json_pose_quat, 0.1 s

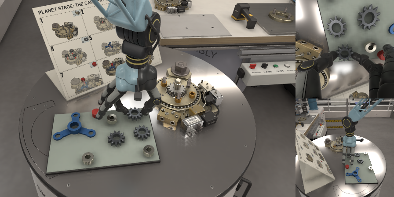R 547 439 43, 0 1 -100, -100 6 0, 38, tips 0 -32 175, 30 106 171, 0 29 177, -30 106 171. Base. Camera 508 -99 584, 10 73 -67, 99 -8 7
{"arm": {"position": [0.547, 0.439, 0.043], "rotation": [0.003, -0.687, 0.726, 0.003], "gripper": 0.038, "thumb": [0.000, -0.032, 0.175], "index": [0.030, 0.106, 0.171], "middle": [0.000, 0.029, 0.177], "ring": [-0.030, 0.106, 0.171]}, "base": [0.000, 0.000, 0.000]}

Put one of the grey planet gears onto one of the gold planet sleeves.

{"arm": {"position": [0.547, 0.440, 0.047], "gripper": 0.023, "thumb": [0.000, -0.017, 0.171], "index": [0.030, 0.099, 0.175], "middle": [0.000, 0.007, 0.170], "ring": [-0.030, 0.099, 0.175]}}
